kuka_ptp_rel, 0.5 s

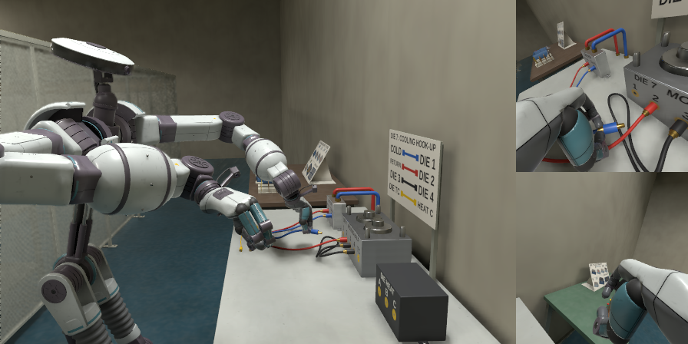R joints 145 86 -143 137 18 -95 125, 556 -519 312, 51 -25 -83, 31 -84 44, 9, tips 24 38 134, 26 79 136, 9 54 93. L joints 104 38 -116 98 58 -82 148, 741 216 75, 17 -17 -97, -27 -95 12, 0, tips 23 -45 132, 27 -69 134, 9 -56 79. Torso joints 540. Base. Camera 543 -1280 619, 0 98 -19, 100 -1 -3

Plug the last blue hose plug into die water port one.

R: PTP_REL {A1 0.03, A2 0.12, A3 0.02, A4 0.06, A5 -0.05, A6 -0.01, A7 -0.08}
L: PTP_REL {A1 -3.39, A2 -3.27, A3 2.59, A4 -11.44, A5 6.18, A6 -3.03, A7 7.52}
